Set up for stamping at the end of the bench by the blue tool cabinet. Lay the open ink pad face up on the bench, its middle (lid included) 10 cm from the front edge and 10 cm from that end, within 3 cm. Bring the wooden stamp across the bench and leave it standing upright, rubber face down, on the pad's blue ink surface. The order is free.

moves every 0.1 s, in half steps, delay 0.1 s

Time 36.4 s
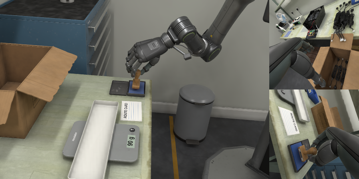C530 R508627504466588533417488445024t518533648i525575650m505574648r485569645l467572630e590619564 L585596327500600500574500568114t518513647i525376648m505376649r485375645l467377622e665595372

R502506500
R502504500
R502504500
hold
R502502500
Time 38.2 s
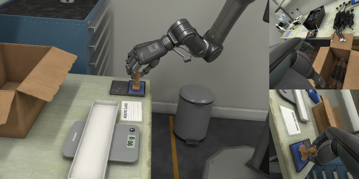C530 R508629504466588533417488445023t519534648i525575650m505574648r485569645l467572630e592620564 L585596327500600500574500568114t518513647i525376648m505376649r485375645l467377622e665595372

Ri500501500r500501500l500501500
Rt500499500
Rt500499500i500501500m500501500r500502500l500502500
Rt500498500i500501500m500502500r500503500l500502500
Rt500495500i500506500m500506500r500506500l500506500
Rt500492500i500510499m500509500r500511500l500511500
Rt500490500i500511499m500512500r500513500l500517500
Rt500490500i500511500m500512501r500517500l500515500
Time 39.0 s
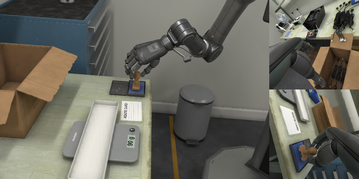C530 R508629504466588533417488445040t518526648i525584649m505582648r485579645l467581630e592620564 L585596327500600500574500568114t518513647i525376648m505376649r485375645l467377622e665595372

Rt500492500i500509500m500510501l501512500
Rr500510500l501508500
Rt500498500r500504500
Rl500502500
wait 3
R504490499t500499500i499501500m500502500r500502500l500502500
R506482497
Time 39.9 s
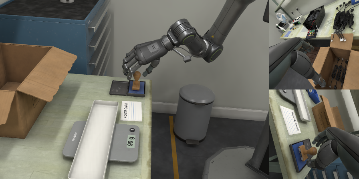C530 R508629504466588533417488445061t518516648i526595649m505594649r485595645l467598630e592620564 L585596327500600500574500568114t518513647i525376648m505376649r485375645l467377622e665595372

R511470495t500495500i500504500m500505500r500505500l500505500
R511460493t500499500i500501500m500501500r500501500l500501500
R511450493t500496500i500504500m500504500r500504500l500503500
R509442493t500499500i500501500m500501500r500501500l500500499
R506438497498498498500t500496500i500504500m500505500r500504500l500504500
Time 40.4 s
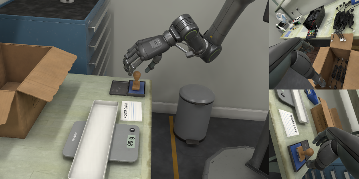C530 R509624503466588532417488445066t518514648i525598649m505598649r485598645l467601630e589620562 L585596327500600500574500568114t518513647i525376648m505376649r485375645l467377622e665595372

R502436500499496496500t500499500i500501500m500501500r500501500l500501500
R497436508497492494500t500496500i500504500m500504500r500504500l501500501
R491438511495488491500t500499500i500501500m500501500r500501500l501500500
R488440515491484489500t500496500i500504500m500504500r500504500
R484442516490482487500t500499500i500501500m499500500r500500499l500502499
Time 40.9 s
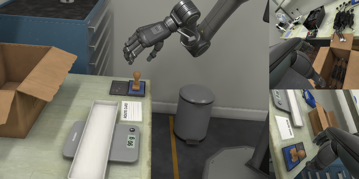C530 R509611503467590529419489442075t518510648i525602649m505602649r485603645l468604630e574613567 L585597327500600500574500568114t518513647i525376648m505376649r485375645l467377622e665595372

R483446520490480485500t500496500i500503500m500503500r500503500l500503499
R481452522490480485500t500494500i500506500m500506500r500506500l500505499
R483456524490480485500t500499500i500501500m500500499r500501500l500500501
R483458524490480485500t500498500i500502500m500502500r500502500l500501500
R483458524488480484500t500496500i500503500m500504500r500504500l499504498
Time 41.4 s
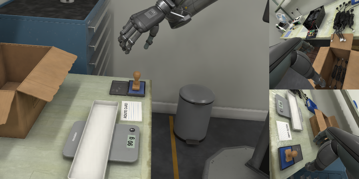C530 R505600506472594519427493432085t518504648i525607649m505607649r485608645l468609629e552586591 L585596327500600500574500568114t518513647i525376648m505376649r485375645l467377622e665595372

R483462522488482484500t500496500m500505500r500504500
R484468518490484487500t500494500i500506500m500506500r500506500l499508497
R488476513491488491500t500492500i500508500m500507500r500508500l500508497
Rt500490500i500506501m500510500r500510500l500508497
Rt500489499i500506500m500511500r500511500l500509496
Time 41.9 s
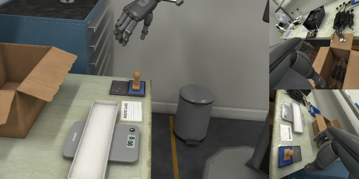C530 R502593510480597510436495423098t518498648i525614649m505613649r485614645l467613627e544553608 L585596327500600500574500568114t518513647i525376648m505376649r485375645l467377622e665595372

Ri500505500l499508496
R502498500500500500500i500506499
hold
hold
R502496500
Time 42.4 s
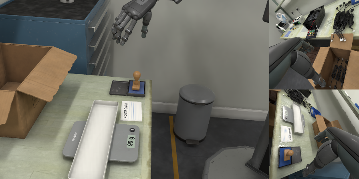C530 R501593510481598509437495423114t518487647i525623649m505624649r485625645l466623622e544549610 L585596327500600500574500568114t518513647i525376648m505376649r485375645l467377622e665595372

hold
Ri500502499
hold
hold
hold
hold
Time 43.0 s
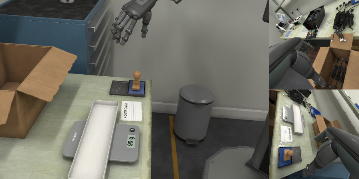C530 R501593510481598509437495423114t518487647i525620650m505624649r485625645l466623622e544549610 L585596327500600500574500568114t518513647i525376648m505376649r485375645l467377622e665595372

hold
hold
hold
hold
hold
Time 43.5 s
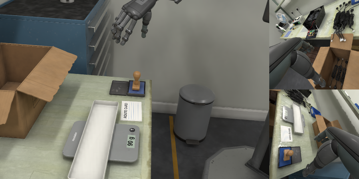C530 R501593510481598509437495423114t518487647i525620650m505624649r485625645l466623622e544549610 L585596327500600500574500568114t518513647i525376648m505376649r485375645l467377622e665595372

done
